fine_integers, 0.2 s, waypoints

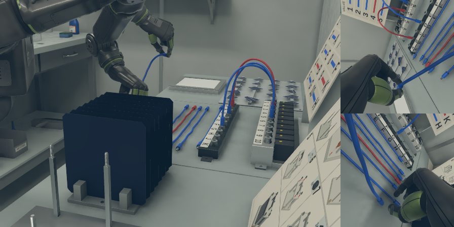R 360 -92 65, -13 -25 -96, 88 -48 0, 8, tips 15 30 124, 15 63 126, 6 43 74, -10 40 66, -21 39 60. L 510 156 197, 29 48 -83, -85 53 1, 0, tips 10 -38 124, 16 -58 126, 6 -45 63, -10 -43 56, -22 -41 51. Base. Camera 212 -1072 391, 24 92 -31, 97 -25 2
35986,-9197,6508,25503,15182,-3710,753,1521,3047,12433,1512,6289,12585,628,4312,7376,-1001,4017,6592,-2133,3910,5951,51046,15639,19665,-12644,22707,3923,0,1009,-3763,12415,1618,-5785,12597,647,-4459,6274,-1001,-4255,5573,-2173,-4149,5092,0,0,0

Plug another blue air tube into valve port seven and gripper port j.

35940,-8861,3866,24686,16509,-3400,753,1519,3101,12404,1481,6271,12580,620,4321,7366,-1007,4026,6578,-2092,3912,5902,51081,15611,19624,-12644,22716,3934,0,1331,-4840,12088,1806,-4534,12149,641,-4410,6338,-1015,-4268,5548,-2133,-4148,5095,4,-5,-5
